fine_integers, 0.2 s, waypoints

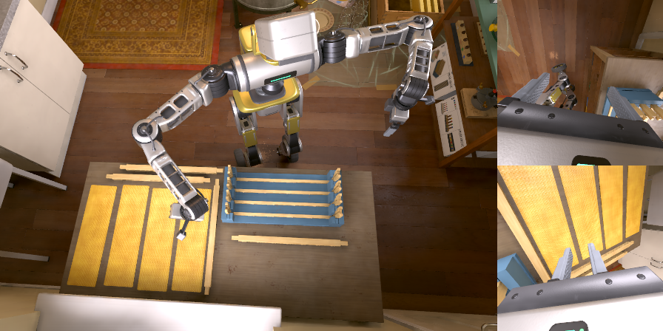R 430 -488 179, -15 -44 -88, -30 -83 47, 30. L 329 360 251, 0 0 -100, 87 -50 0, 110. Base. Camera 701 -254 1293, -33 6 -94, 29 96 -5
42956,-48765,17919,26193,-4588,-1064,3002,32858,35979,25054,-27182,-15744,27,11000,0,0,0

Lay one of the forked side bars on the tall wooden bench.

43448,-43408,19255,27739,-4834,-821,3002,32835,35995,25049,-27187,-15746,20,11000,-2,-2,1
